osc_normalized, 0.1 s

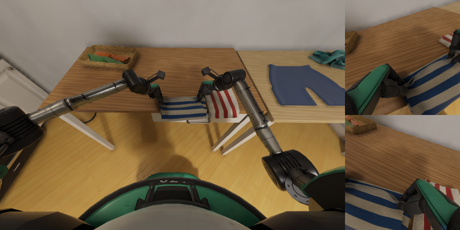R 527 -140 842, -19 37 -91, 98 0 -21, 0, tips 14 37 126, 17 52 126, 7 45 63, -10 43 56, -22 42 51. L 504 55 844, -19 -38 -91, -98 0 21, 0, tips 14 -41 126, 16 -54 126, 6 -45 63, -10 -43 56, -22 -42 51. Base. Head 0 52. Camera 113 0 1317, 54 0 -84, 0 -100 0

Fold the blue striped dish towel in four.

[0.007, 0.007, -0.010, 0.000, 0.000, 0.000, 1.00, 0.000, 0.000, 0.000, 0.000, 0.000, 0.000, 0.000, 0.000, 0.000, 0.000, 0.000, 0.000, 0.000, 0.000, 0.000, 0.013, 0.009, -0.009, 0.000, 0.000, 0.000, 1.00, 0.000, 0.000, 0.000, 0.000, 0.000, 0.000, 0.000, 0.000, 0.000, 0.000, 0.000, 0.000, 0.000, 0.000, 0.000, 0.000, 0.000, 0.000, 0.000, 0.000]
